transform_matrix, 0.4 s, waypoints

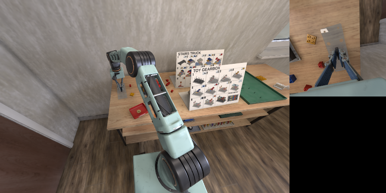R 636 243 32, 0 0 -100, -12 99 0, 11. Base. Head -8 48. Camera -2 124 604, 66 -9 -74, -14 -99 0
matrix: -0.993 -0.117 -0.002 0.636 -0.117 0.993 -0.002 0.243 0.002 -0.001 -1.000 0.032; gripper: 0.011
base: 0.000 0.000 0.000
head: -0.138 0.836

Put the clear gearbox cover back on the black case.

matrix: -0.986 -0.167 -0.006 0.635 -0.167 0.986 -0.001 0.235 0.006 0.000 -1.000 0.083; gripper: 0.000
head: -0.136 0.834
